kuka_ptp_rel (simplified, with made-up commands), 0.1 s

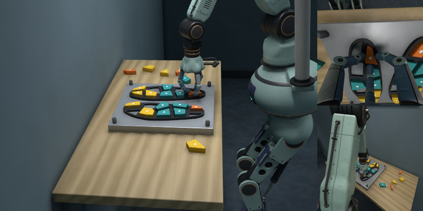R joints -30 20 125 -4 29 -25, 322 198 59, -2 2 -100, 52 85 0, 28, tips 0 -21 145, 20 12 146, -18 11 146. Torso joints 291. Base. Camera 240 1673 784, 13 -87 -47, -99 -13 -4

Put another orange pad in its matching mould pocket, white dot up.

PTP_REL {A1 -0.04, A2 -0.57, A3 -0.03, A4 0.07, A5 0.59, A6 -0.05}
GRIP(31.3)
SET_index({index_x 1.3, index_y -0.2, index_z 1.1})
